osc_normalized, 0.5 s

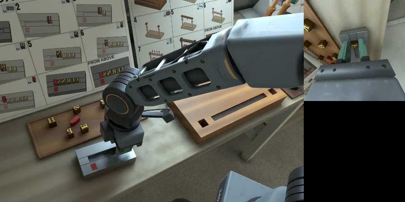R 449 -28 832, 0 0 -100, -76 65 0, 24. Camera 332 273 1389, 14 -63 -76, -91 -39 15

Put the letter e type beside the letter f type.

[0.107, -0.020, 0.084, -0.048, -0.007, 0.390, 0.49]
